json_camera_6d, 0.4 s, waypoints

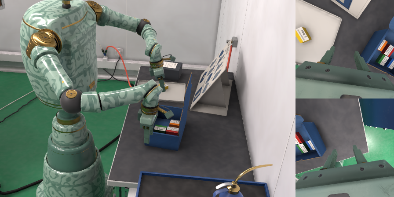R 3 152 1529, -4 86 51, -25 49 -84, 50. L 78 -63 1958, 24 84 48, 4 49 -87, 61. Base. Camera 1912, 3 -86 -51
{"right": {"position": [0.003, 0.152, 1.529], "rotation": [0.968, 0.158, -0.194, -0.247, 0.491, -0.835], "gripper": 0.050}, "left": {"position": [0.078, -0.063, 1.958], "rotation": [0.970, -0.227, -0.083, 0.039, 0.485, -0.873], "gripper": 0.061}, "base": [0.000, 0.000, 0.000]}

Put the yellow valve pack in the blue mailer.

{"right": {"position": [0.003, 0.152, 1.529], "rotation": [0.968, 0.157, -0.194, -0.247, 0.491, -0.836], "gripper": 0.050}, "left": {"position": [0.086, -0.126, 2.094], "rotation": [0.825, -0.462, 0.324, 0.529, 0.431, -0.731], "gripper": 0.061}, "base": [0.000, 0.000, 0.000]}
